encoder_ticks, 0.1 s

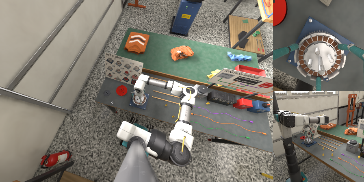R joints 80 5 -100 96 -102 81 -5, 354 138 74, 1 -1 -100, 14 -99 1, 120, tips 0 -68 199, 56 33 200, -57 33 200. Torso joints 475. Base. Camera 30 21 1115, 34 15 -93, 41 -91 0
2960,2109,909,3144,888,2969,1993,120,0,-68,199,56,33,200,-57,33,200,475,0,0,2048

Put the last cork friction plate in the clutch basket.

2967,2111,916,3149,895,2975,1993,129,0,-68,199,64,37,199,-61,35,200,475,0,0,2048
